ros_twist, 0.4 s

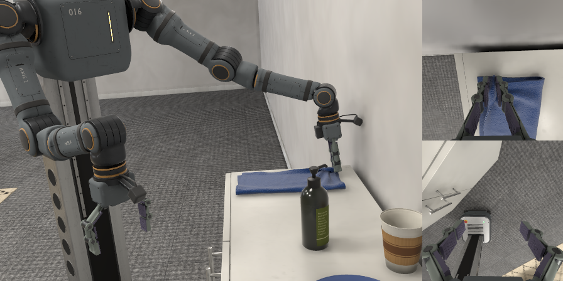R 532 -216 115, 0 0 -100, 0 -100 0, 106. L 533 559 35, 13 6 -99, 69 -72 5, 13. Camera 1273 -592 565, -72 62 -30, 67 74 -8

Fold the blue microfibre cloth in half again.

right_twist: {linear: {x: 0.000, y: 0.000, z: 0.000}, angular: {x: 0.00, y: 0.00, z: 0.00}}
right_gripper: {position: 0.106}
left_twist: {linear: {x: -0.026, y: 0.026, z: 0.001}, angular: {x: 0.00, y: 0.00, z: 0.00}}
left_gripper: {position: 0.028}
